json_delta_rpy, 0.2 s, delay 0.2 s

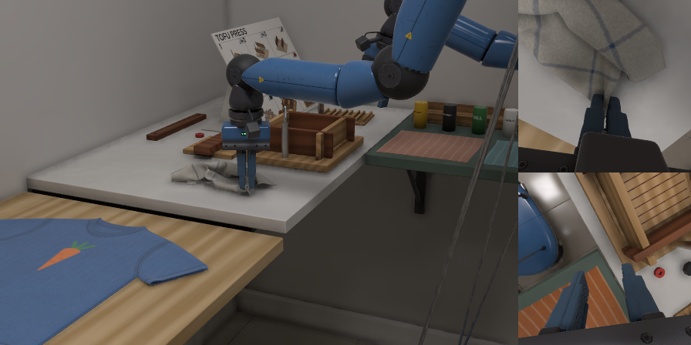R 382 -198 138, 23 3 -97, 93 -29 21, 40. L 528 173 29, 0 0 -100, -90 -43 0, 8. Base. Camera -119 1388 506, 43 -85 -32, -89 -45 -1

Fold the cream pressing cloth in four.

{"right": {"position": {"x": 14.5, "y": 30.3, "z": -4.0}, "rotation": {"roll": -1.8, "pitch": 1.2, "yaw": 18.0}}, "left": {"position": {"x": -1.3, "y": 8.8, "z": 3.5}, "rotation": {"roll": -1.1, "pitch": -0.2, "yaw": -2.4}, "grip": 0.07}}
